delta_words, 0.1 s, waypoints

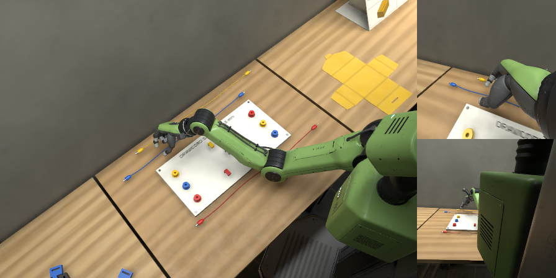R -236 1026 567, -40 84 -37, -70 -2 72, 19, tips 15 23 124, 15 70 125, 6 43 74, -10 40 66. Base. Camera 1104, -6 86 50, 100 6 0

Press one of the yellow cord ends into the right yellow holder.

R down 14 tipaway 0 open 1t500500500i499501500m500500500r500500500 B500500500
